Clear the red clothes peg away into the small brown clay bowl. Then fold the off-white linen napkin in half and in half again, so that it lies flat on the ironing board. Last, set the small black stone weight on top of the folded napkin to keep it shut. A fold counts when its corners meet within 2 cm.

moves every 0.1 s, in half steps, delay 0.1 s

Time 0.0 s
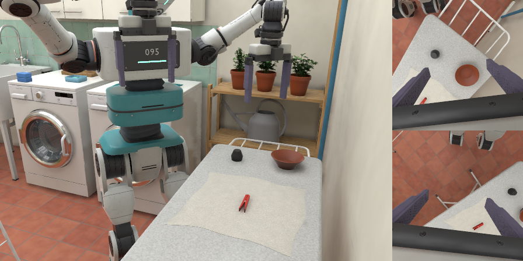C520 R467550473500600500591500542128e393494464 L557570507500600500591500542128e571495580

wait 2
L506498501500498500500
L515496504498496501500
L526496506497494502500
L533494509495490503500e505510528
L540494512493488505500e505512535
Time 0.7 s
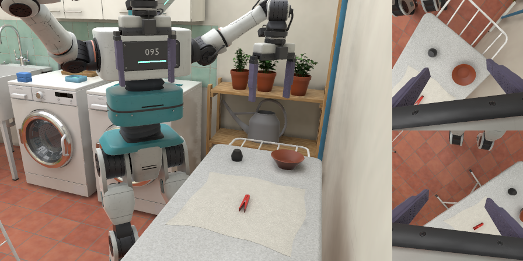C520 R467550473500600500591500542128e393495464 L562569509498600497588503547128e573497585

L547494516493488505500e508520540
L552496520492486506500e510528544
L555502523491484508500e511536548
L555508528491484511500e511544548
L554514529492484513500e512552545
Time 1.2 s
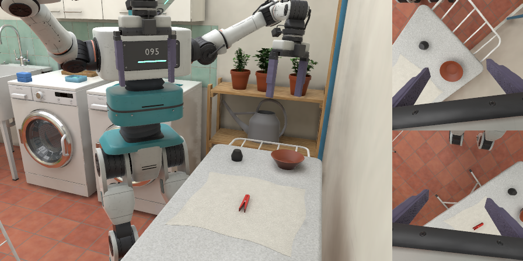C520 R467550473500600500591500542128e393494463 L576569515491599488580514558128e575506598

L549524529491484516500e510558544
L544534526491486518500e511568538
L535544520491490518500e512574528
L522554514492494520500e511580519
L509562503491498523500e512588507
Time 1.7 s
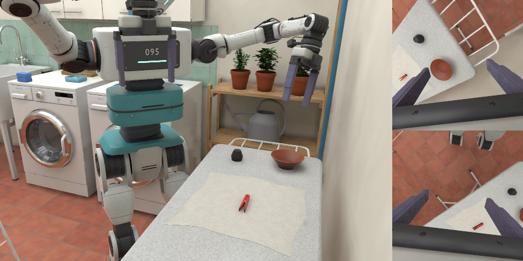C520 R467550473500600500591500542128e393495464 L586577521477595477570532564128e578522606

L495566489492502524500e510588493
L479570476492508524500e512586475
L462572463494514523500e509588460
L447564447493520522500e508584441
L436560437494526519500e505576426
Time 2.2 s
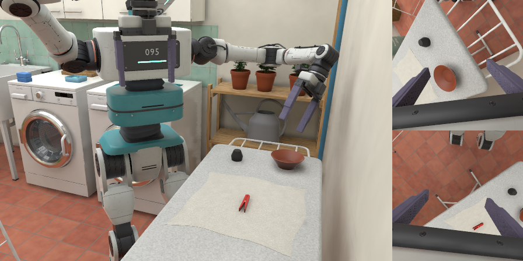C520 R467550473500600500591500542128e393495464 L579598513451583473564555553128e581552598

L426552430496530515500e501566412
L417540424495534511500e498548402
L411530423496538505500e494532395
L409518424497542499500e488518387
L404516423496544498500e483504383
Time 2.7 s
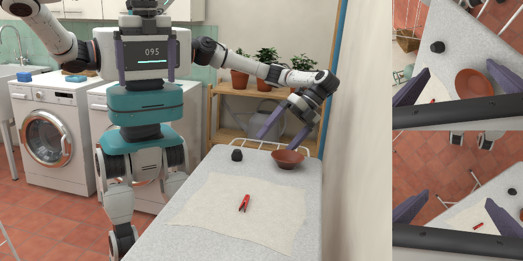C520 R467550473500600500591500542128e393494464 L558607493440580492575559529128e581563570

L404512420493544497500e476494386
L412512417491542494500e468488389
L430512407489532491500e461480393
L449512404488524486500e456474404
L460508402486520483500e452468412
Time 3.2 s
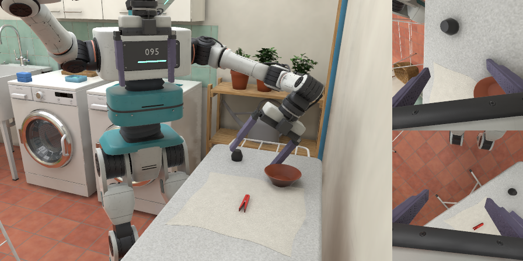C520 R467550473500600500591500542128e393494464 L539609469451587508587549499128e572557539

L470502409484518480500e453466423
L477492416484518477500e451462434
L485486425485516474500e452456441
L489482430485514474500e455456451
L492478438486512476500e457464462
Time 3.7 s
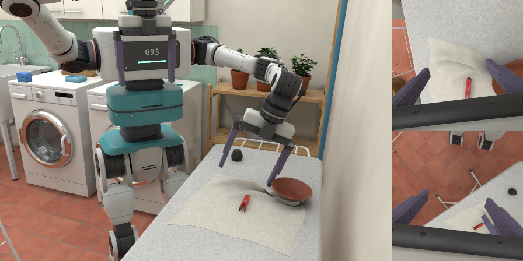C520 R467550473500600500591500542128e393494464 L534607446473596503594527479128e558545519

L497476446489510476500e458464466
L499476452490510478500e462464473
L498476458489508481500e467472476
L499476467492506484500e472476483
L502480474493504486500
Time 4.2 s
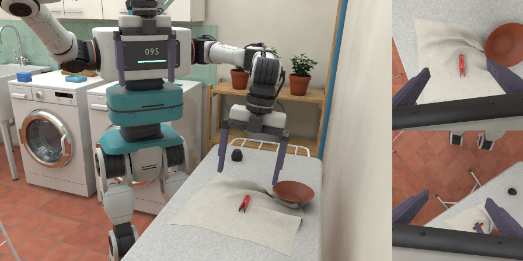C520 R467550473500600500591500542128e393494464 L533601435491600496595507470128e549538512

L500488483495504489500
L499492488497502495500
hold
L502498499
hold
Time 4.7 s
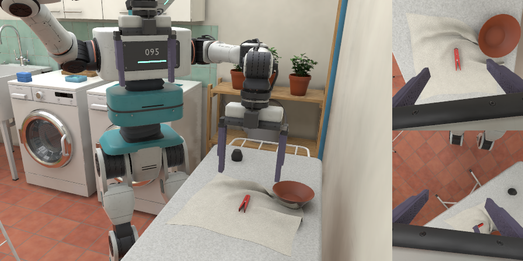C520 R467550473500600500591500542128e393494464 L533598431498600493595500467128e545535510

hold
L498522501502502499460
L497544499502504499460
L497560499502504499460
L499562498503504498500
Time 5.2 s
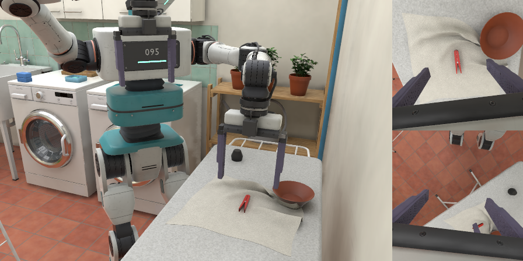C520 R467550473500600500591500542128e393494464 L533604431498600494594500466128e544538509

L499554498503502498460
L499540498502502499460
L499520498500502500460
L500506500
hold
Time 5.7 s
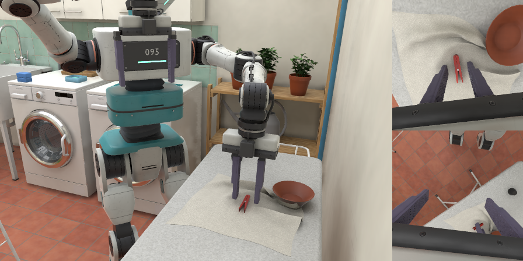C520 R467550473500600500591500542128e393494464 L533615431499600497593500464044e541544508

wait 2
L502504499
L502510499
L500512500
L499512498
L499512498
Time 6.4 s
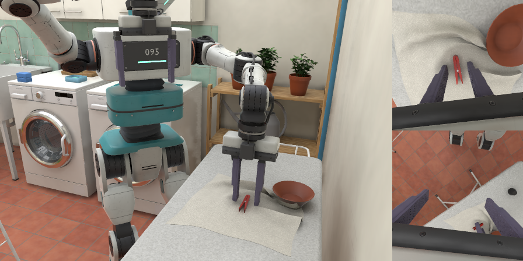C520 R467550473500600500591500542128e393494464 L533617431499600497593500464044e540545508

L500510500
L500510500
L500500500
hold
hold
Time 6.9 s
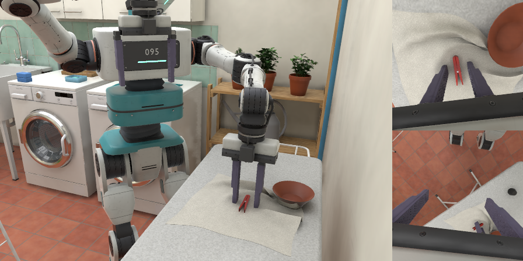C520 R467550473500600500591500542128e393495464 L533618431499600497593500463044e540546508

hold
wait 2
L500498500
L500494500
hold
hold
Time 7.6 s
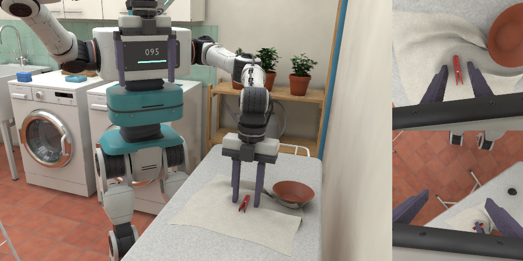C520 R467550473500600500591500542128e393494464 L533617431499600497593500464044e540545508

hold
L500500500500500500465
hold
hold
hold
hold
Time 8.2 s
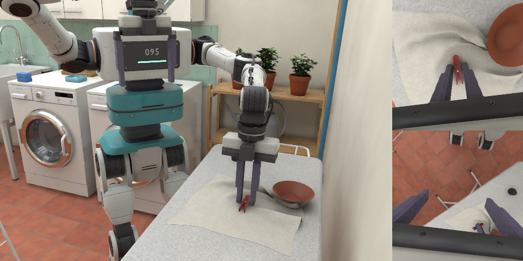C520 R467550473500600500591500542128e393494464 L533617431499600497593500464014e540545508

L500500500500500500494
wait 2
L500476500
L502450503
L510434515
L521432527
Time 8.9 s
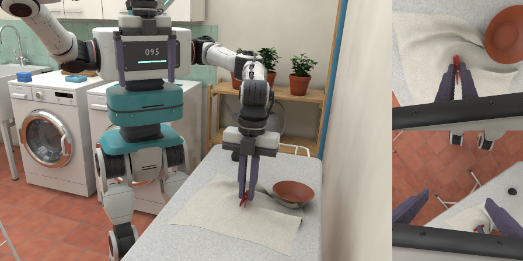C520 R467550473500600500591500542128e393494464 L533610431499600496593499464013e544541509

L535448544
L544470562503500501500
L554488572504500499500e575492558
L560500580e575492567
L562504584
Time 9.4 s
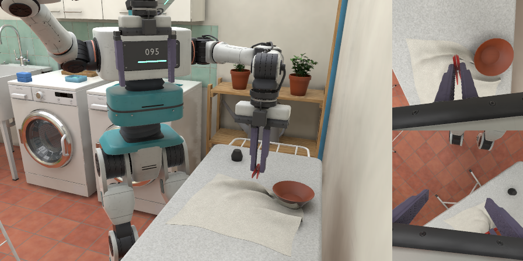C520 R467550473500600500591500542128e393494463 L543600444500600497593499464013e559538520

L562504584504500502500
L561502582506500501500
L560504580
L560504580
L557504577504500499500
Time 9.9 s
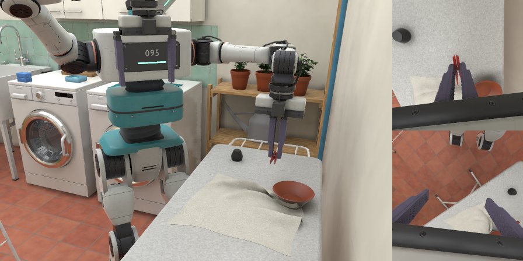C520 R467550473500600500591500542128e393495464 L561601470500600499593500464013e579539547

L549506566
L539508553e518496555
L532508544
L526508535
L515506521
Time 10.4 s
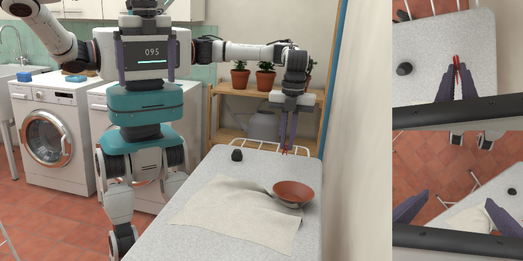C520 R467550473500600500591500542128e393494464 L572602485500600500593500464013e583539559

hold
hold
hold
L495500472497486499500
L489498445494472499500
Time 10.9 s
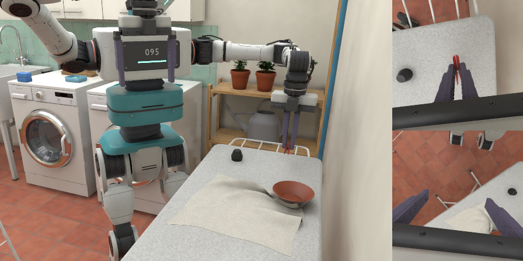C520 R467550473500600500591500542128e393495464 L574603487500600500594500465013e583539560

L483496425494462499500
L480494414493456500500
L479494408490454500500
L479494408490454500500
L480494414490454500500e466494436
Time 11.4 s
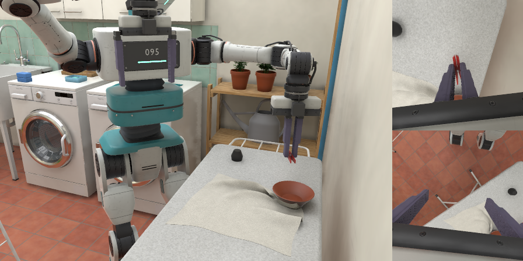C520 R467550473500600500591500542128e393494464 L569602467501600495600499499013e578539545

L482494420490456500500e462492441
L485496432492464498500e465492452
L488500443493474497500
L489504442496486498500
L488508440
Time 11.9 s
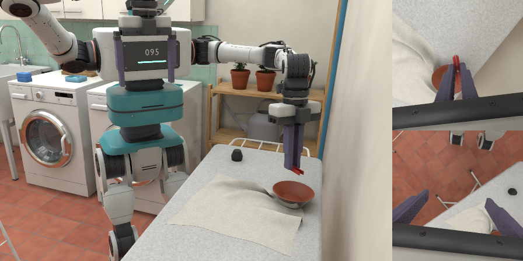C520 R467550473500600500591500542128e393495464 L565601445505599489593500537013e565538525

L487512446
L491512455
L498506475
hold
L500500500
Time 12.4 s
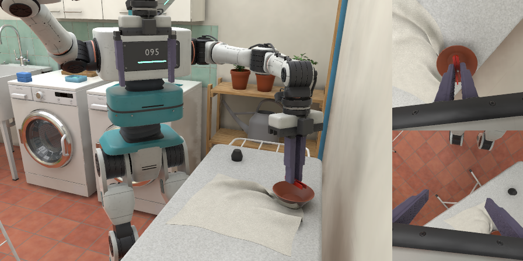C520 R467550473500600500591500542128e393495464 L563603434505599489593499538013e555539516

hold
L500504500
L498518501
L498532501499500503500
L498536501
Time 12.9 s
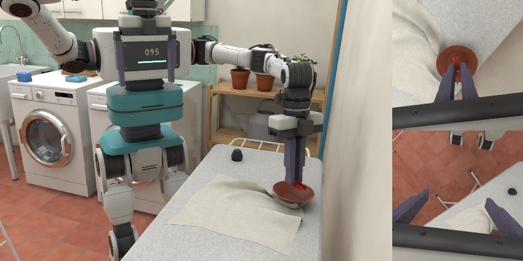C520 R467550473500600500591500542128e393495464 L563606434505599489593500537013e555541517

L498532501
L500518500
L500506500
hold
hold
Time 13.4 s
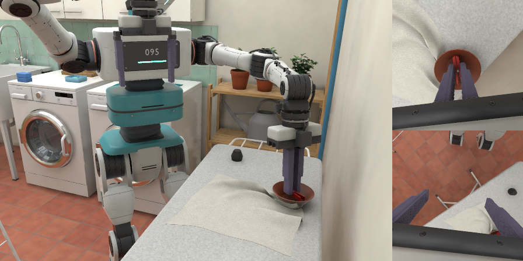C520 R467550473500600500591500542128e393495464 L563611434504599489593501537013e555543517

L500502500500500500523
hold
hold
hold
hold
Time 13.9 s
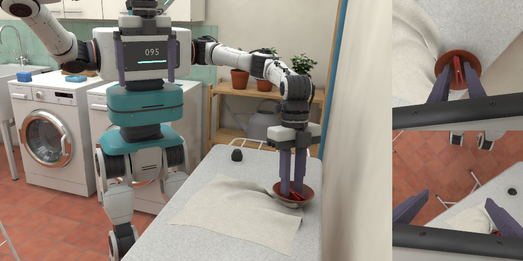C520 R467550473500600500591500542128e393495464 L563612434504599489593500537036e555543517

hold
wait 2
L502484499
L503470498
L501470497
L501476497
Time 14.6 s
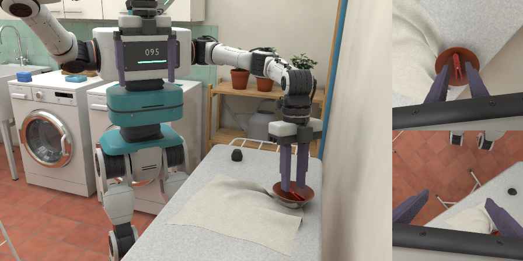C520 R467550473500600500591500542128e393495464 L563607434504599489593501537036e555541516

L501486497
L500496500
L500500500
hold
L500500500
L500500500500502500540
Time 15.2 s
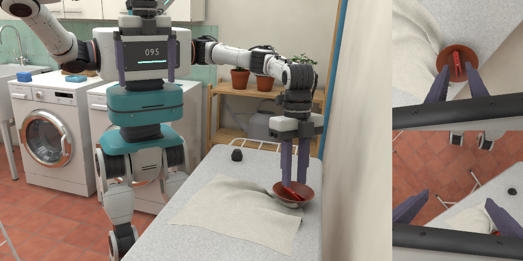C520 R467550473500600500591500542128e393495464 L563605433504599489593501537036e555540516

L500500500500500500540
L500500500500500500540
L500500500500500500540
L500500500500500500540
L500500500500500500540
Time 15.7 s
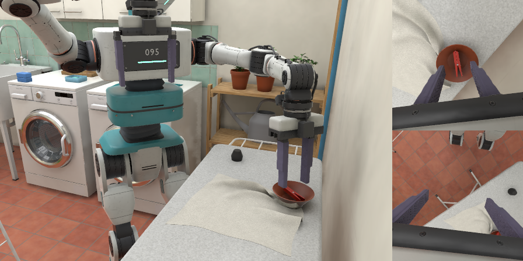C520 R467550473500600500591500542128e393495464 L563605433504599488593501537076e555540516

L500500500500500500540
L500500500500500500540
L500500500500500500540
L500500500500500500531
hold
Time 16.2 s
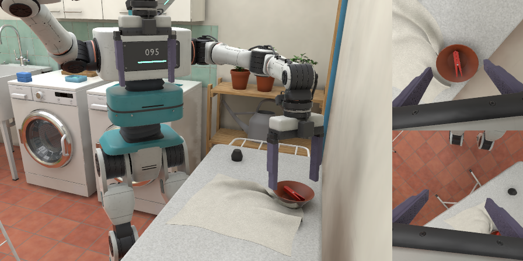C520 R467550473500600500591500542128e393495464 L563605433504599488593501537116e555540516

hold
hold
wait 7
L500504500
L502520499
L502536496502500499500
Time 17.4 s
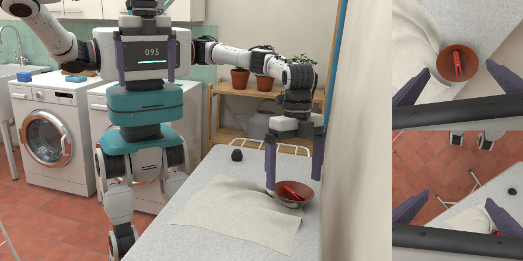C520 R467550473500600500591500542128e393495464 L563606433504599488593501537128e554541516

L501540494
L501536494499500498500
L501522497
hold
hold
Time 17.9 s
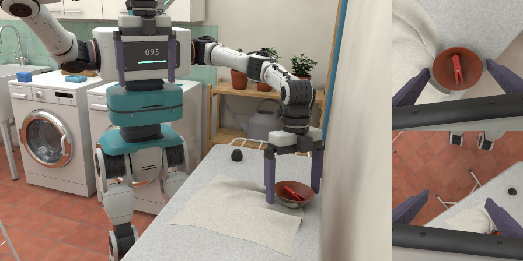C520 R467550473500600500591500542128e393495464 L563614432505599489593500537128e552545515

L500500500500500500497
hold
hold
hold
L500500500500500500497
hold
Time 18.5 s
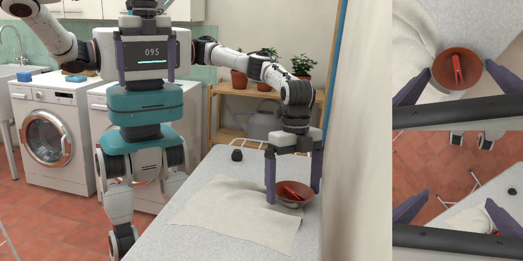C520 R467550473500600500591500542128e393495464 L563614432505599489593500537122e552545515

L500500500500500500497
hold
L500500500500500500497
hold
L500500500500500500497
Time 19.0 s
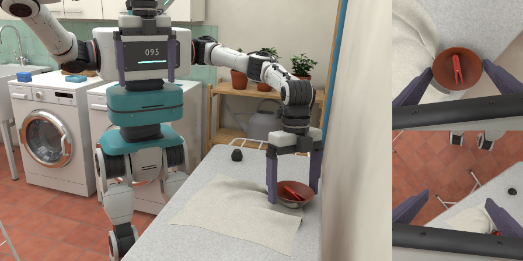C520 R467550473500600500591500542128e393495464 L563614432505599489593500537116e552545515

hold
L500500500500500500497
hold
L500500500500500500497
hold
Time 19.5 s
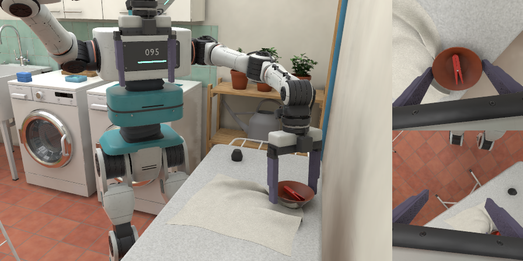C520 R467550473500600500591500542128e393495464 L563614432505599489593500537107e552545515

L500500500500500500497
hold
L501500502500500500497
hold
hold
